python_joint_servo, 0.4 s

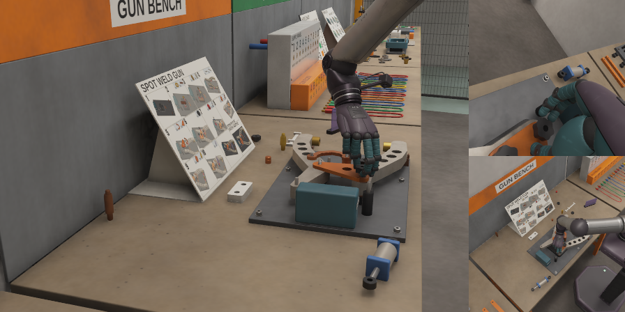R joints -56 78 -45 97 -83 -80 19, 388 253 91, -1 2 -100, -51 86 2, 36, tips 15 21 124, 24 71 125, 6 72 125, -10 43 57, -22 41 51. Torso joints 906. Base. Camera 293 1368 487, 31 -90 -32, -95 -32 -1
arm.servo_j([-0.983, 1.353, -0.782, 1.697, -1.450, -1.388, 0.337])
arm.gripper.move(0.036)
arm.move_thumb(0.015, 0.021, 0.124)
arm.move_index(0.024, 0.071, 0.125)
arm.move_middle(0.006, 0.072, 0.125)
arm.move_ring(-0.010, 0.043, 0.057)
arm.move_little(-0.022, 0.041, 0.051)
torso.move(0.906)
base.move(0.000, 0.000, 0.000)

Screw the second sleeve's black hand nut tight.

arm.servo_j([-0.999, 1.338, -0.793, 1.710, -1.457, -1.378, 0.346])
arm.gripper.move(0.077)
arm.move_thumb(0.015, 0.001, 0.124)
arm.move_index(0.024, 0.093, 0.125)
arm.move_middle(0.006, 0.093, 0.125)
arm.move_ring(-0.010, 0.041, 0.064)
arm.move_little(-0.022, 0.040, 0.057)
